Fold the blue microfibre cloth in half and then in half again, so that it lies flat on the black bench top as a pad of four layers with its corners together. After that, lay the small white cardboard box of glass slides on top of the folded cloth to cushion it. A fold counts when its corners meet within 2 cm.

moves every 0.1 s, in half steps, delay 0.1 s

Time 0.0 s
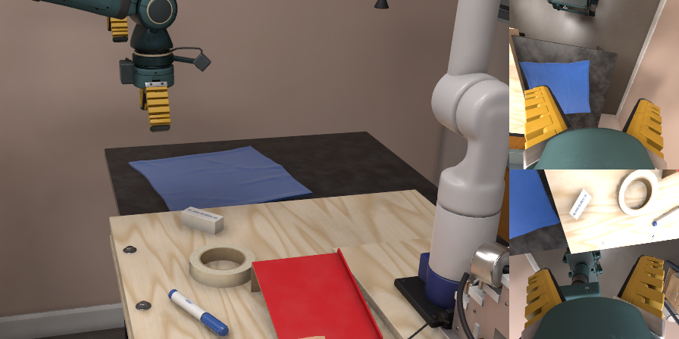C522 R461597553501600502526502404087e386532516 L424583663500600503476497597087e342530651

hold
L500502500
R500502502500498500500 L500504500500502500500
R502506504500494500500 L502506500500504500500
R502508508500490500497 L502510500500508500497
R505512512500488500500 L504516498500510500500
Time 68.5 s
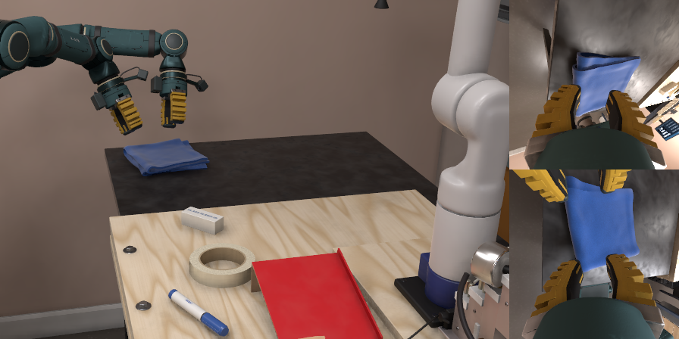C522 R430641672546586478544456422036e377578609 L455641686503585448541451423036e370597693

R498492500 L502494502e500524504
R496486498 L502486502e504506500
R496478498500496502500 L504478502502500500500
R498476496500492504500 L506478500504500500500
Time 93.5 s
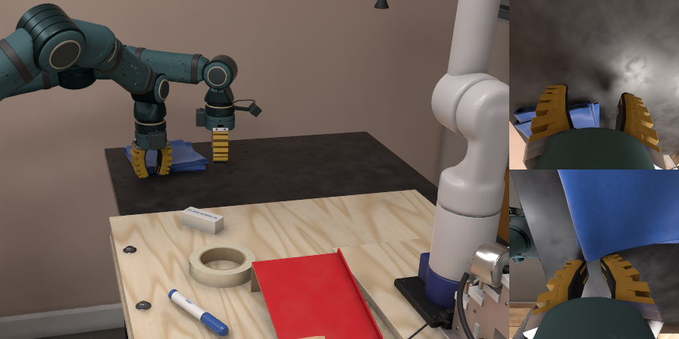C522 R448654635498600501591502541020e414565567 L486650656499600497506497400064e400600661

R496500504
R498500502
R500500502
hold
hold
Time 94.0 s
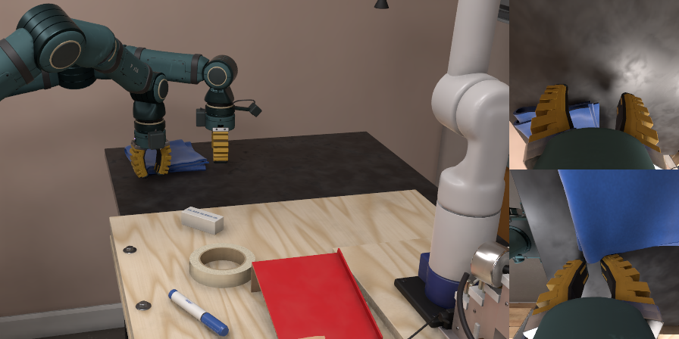C522 R447654635498600501591502541020e414565568 L486650656499600497506497400064e400599661

hold
R502500496
R504500494
R503500492
R505502490
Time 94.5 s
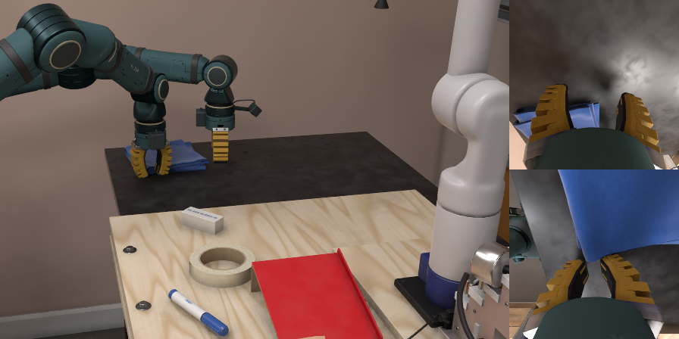C522 R448654634498600501591502541020e414565567 L486650656499600497506497400064e400599661

R505502490
R505500492500500500494
R504500496
R502502500500500500490
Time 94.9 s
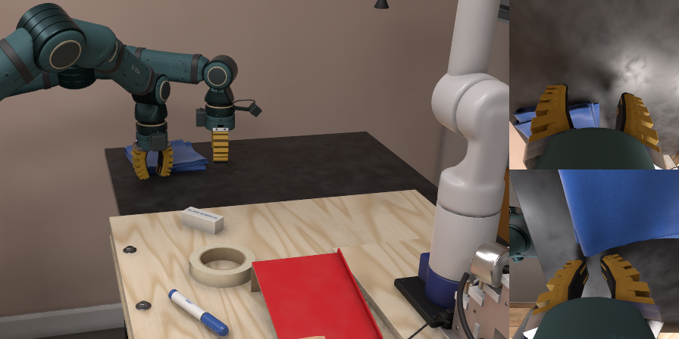C522 R449654633498600501591501541020e415565566 L486650656499600497506497400064e400599661

R502504502
R502504502500500500495
R502502502
R502502504
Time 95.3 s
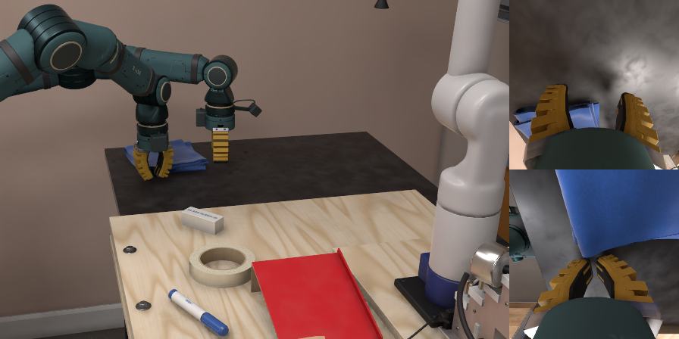C522 R449655633498600501591502541007e415565566 L486650656499600497506497400064e400599661

R498502504
R496502504
R496500504
R496498504
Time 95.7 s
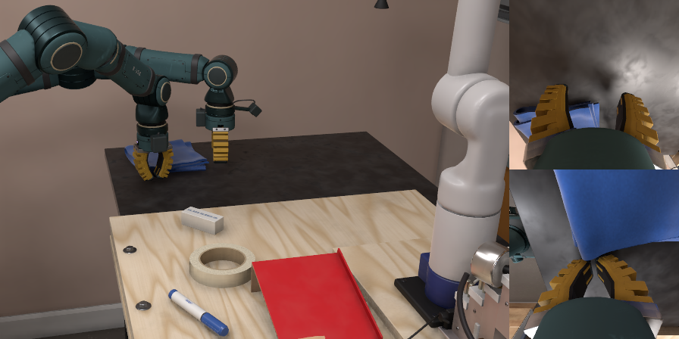C522 R449655634498600501591502541007e415566567 L486650656499600497506497400064e400599661

R496498504
R496500506
R496500506
R496500504
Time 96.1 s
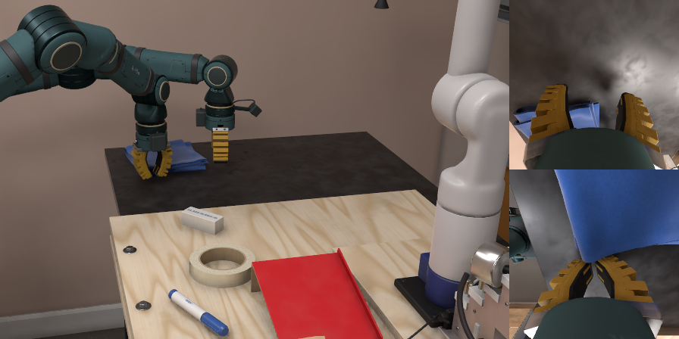C522 R448655635498600501591501541007e415566568 L486650656499600497506497400064e400599661

R496500504
R496500504
R498500504
R498502504
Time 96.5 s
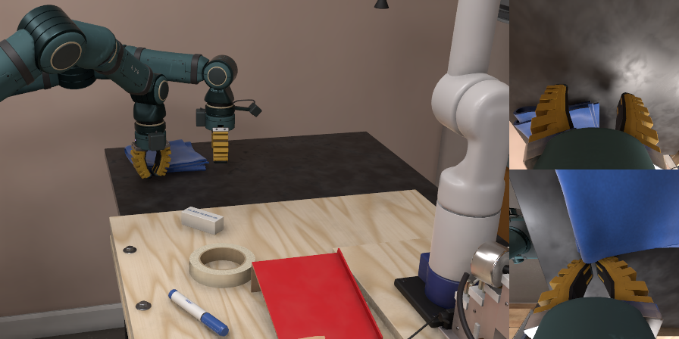C522 R447655636498600501591501541007e414566568 L486650656499600497506497400064e400599661

hold
hold
R498500500
hold
R500500500 L500500500500500500495
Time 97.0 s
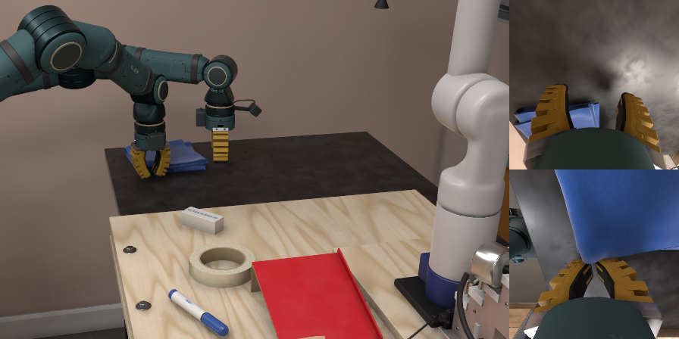C522 R447655636498600501591502541007e414566569 L486650656499600497506497400064e400599661

hold
R502500498 L500500500500498500490
R504498494500498500500 L500500502
R503498492500496500500 L498498504
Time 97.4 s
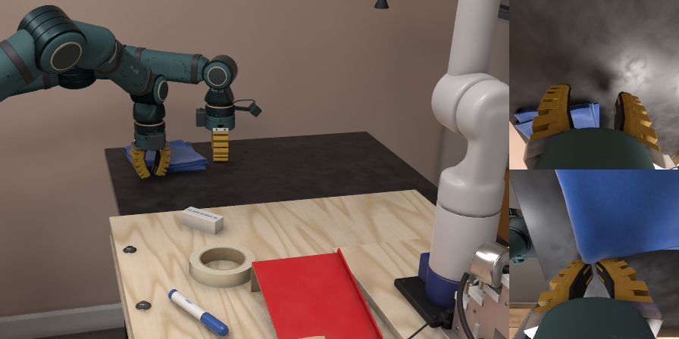C522 R447655636498600501591502542007e414566568 L486650656499600497507497400056e400599661

R505498490500496500500 L496498504
R507496488500494500504 L496498506500498500500
R511492481500492498500 L497498508
R513492477500492500509 L497498508500496498500
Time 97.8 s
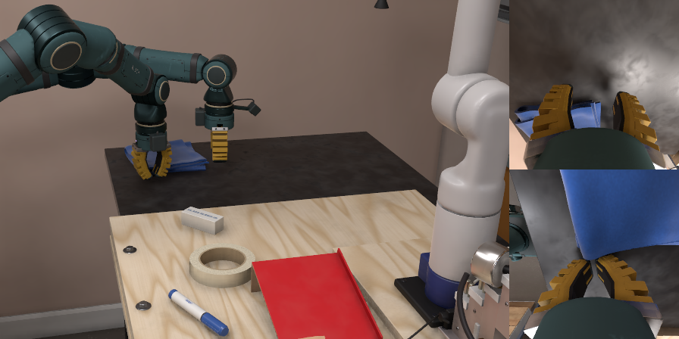C522 R449654633498600501589501545007e415565566 L486649657499600497508497400056e400599662

R514490473500490500500 L495496508498496498500
R514488469500490500507 L493496510498496500500
R516484467500488500500 L493498510
R518482463500488500503 L493498510500498500500
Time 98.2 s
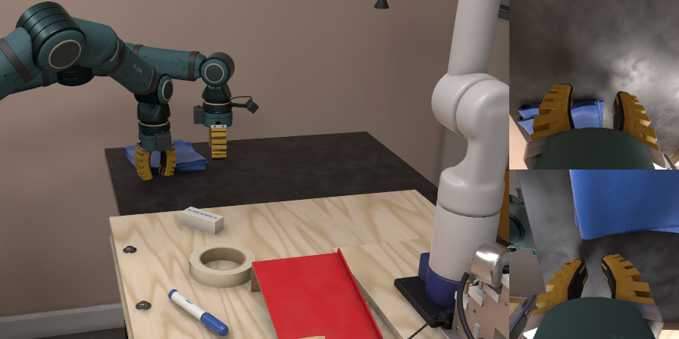C522 R452652627498600501586501552023e416562560 L484648659500600496511496401056e398598664

R520482461500488500500 L495498510498496500500
R521484459498490500503 L495498510498496500500
R521484457498488500500 L493498510498496500500
R523482454500488500504 L491496511
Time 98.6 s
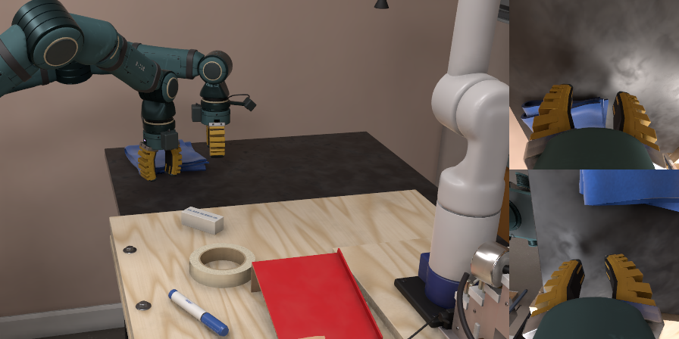C522 R456648619498600500581501559033e417560553 L483648661500600495513495401056e397598666

R525480454500488500500 L491496511500496500500
R525482454500490500504 L493498508498496500500
R527482452500490500500 L493502510498496500500
R529482450500488500503 L493502510
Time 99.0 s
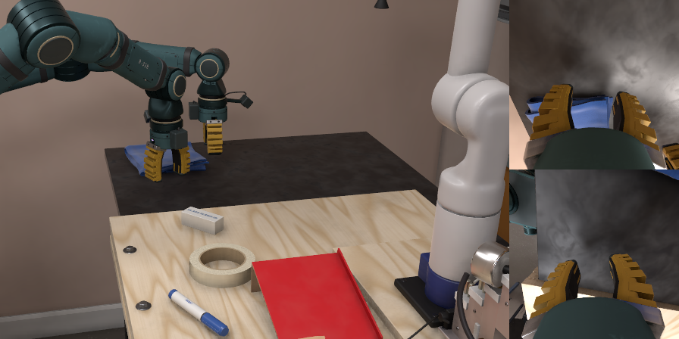C522 R461644609499600500576501565044e417557545 L481648664500600494516494401056e395597669

R529482446500488500500 L491500511500496498500
R529484444500488500504 L491498511498496498500
R529484444498488500500 L491498513498496500500
R529486446498490500504 L493500510
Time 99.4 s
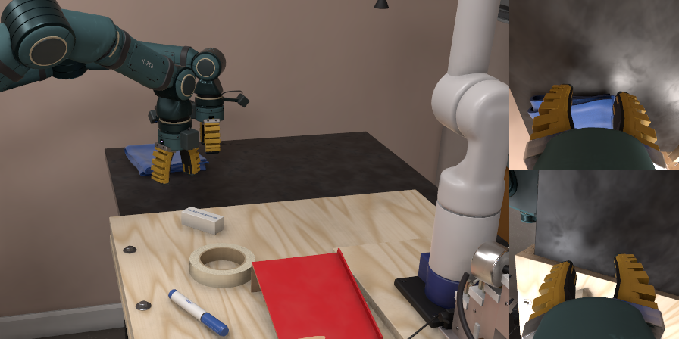C522 R467640597499600500569501572054e417556536 L479648666501600493518493402056e393596672

R529488446500490500500 L493500508498498500500
R529488444500490500500 L491500509498496500500
R528490442500488500500 L491502509
R528492442500488500500 L491502509500496500500
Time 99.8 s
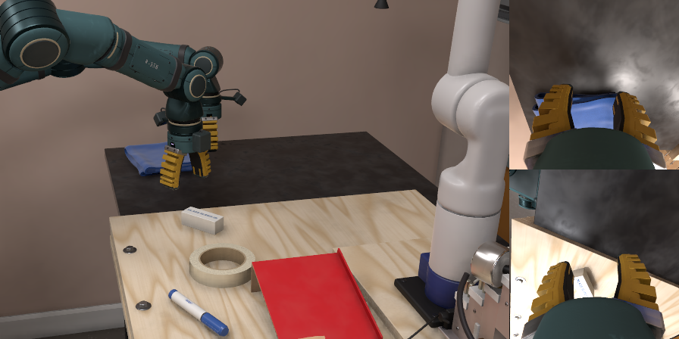C522 R473638585499600500563501577059e417555529 L477648668501600492521492402056e391596674

R529496444500490500500 L491502509
R525498450500492500500 L491500509498496498500
R519500459500492500500 L492500506
R518500465500494500500 L494502506e495508508
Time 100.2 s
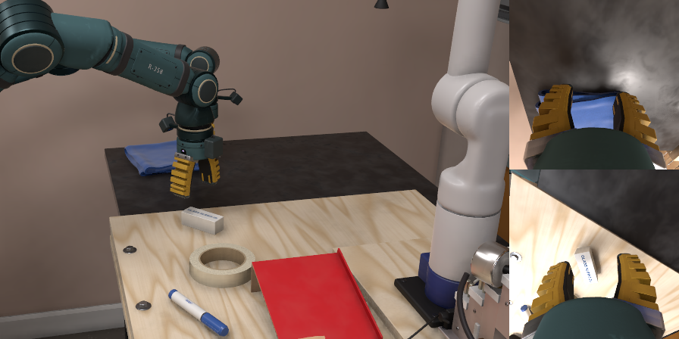C522 R478637574499600500558501582059e417556523 L476648670502600491523491403056e388595676

R514502469500494500500 L496502504
R510502475 L496502504500498500500
R505500484498498500500
R501500492
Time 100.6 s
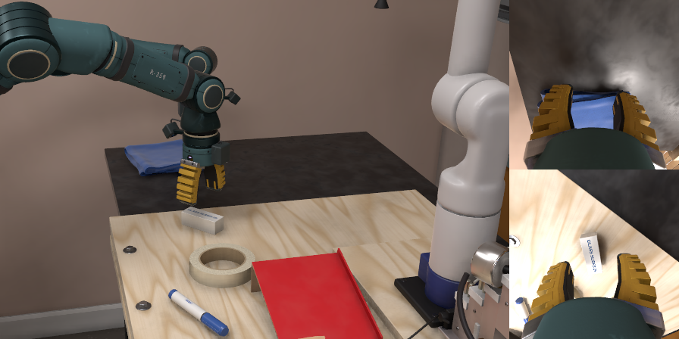C522 R481637568498600500555501584059e417557520 L475648671502600491524491403056e387596677

R502500498500498500500
hold
hold
L498500500
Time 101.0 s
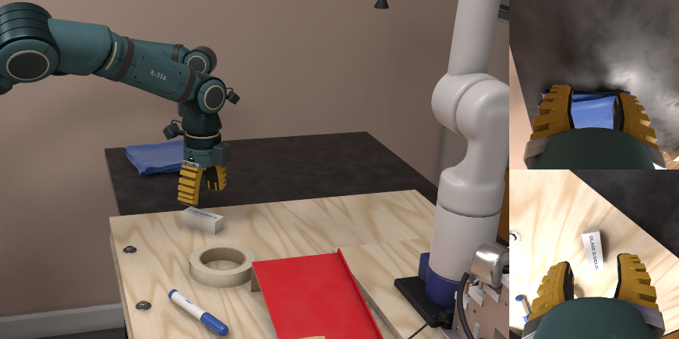C522 R481637567498600499554501584059e417557520 L475648671502600491524491403056e388596677

hold
hold
hold
L498502500498504500500
L496504502498508502500
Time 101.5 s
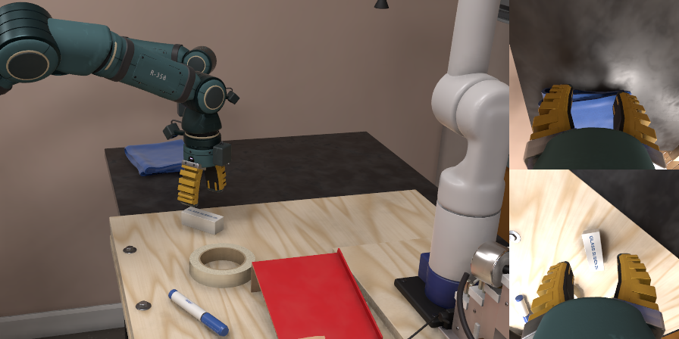C522 R481637567498600499554501584059e417557520 L474648671502600491523491403056e387596678

L494506502500510502500
L494506500500510500500
L494506502500510500500
L494506502500508500500
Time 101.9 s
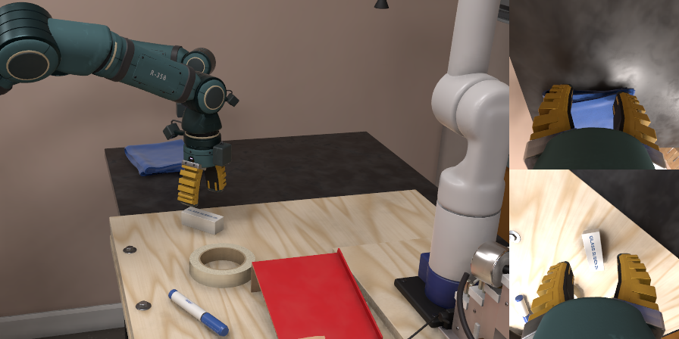C522 R481637567498600499554501584059e417557520 L473649671501600491516491402056e387597678

L494506502500508500500
L496506504498510500500
L496504504498510500500
L496506502500508500500
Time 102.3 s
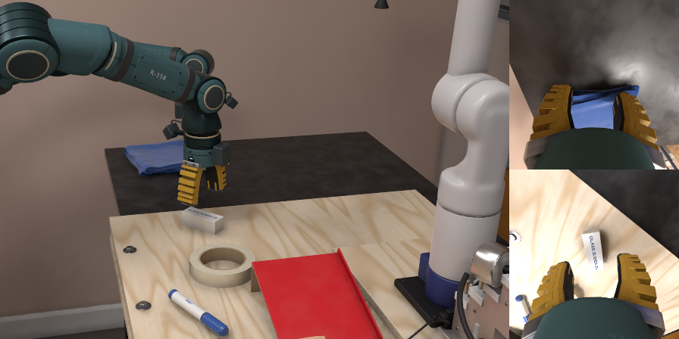C522 R481637567498600499554501584059e417557520 L472651672500599490509490401056e386597679

L496506500500506500500
L498506500
L500506498
hold
